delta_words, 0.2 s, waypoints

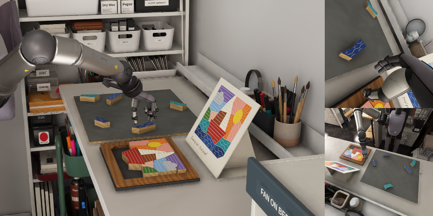R -62 592 1628, -2 100 -4, 77 4 64, 46, tips 13 10 104, 20 68 105, 5 69 105, -8 34 55. Base. Camera 675, 0 32 95, 100 0 0

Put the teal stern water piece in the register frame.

R left 41 down 2 away 78 tipaway 1 ccw 9 open 1t500500500i500500500m500500500r500500500 B500500500
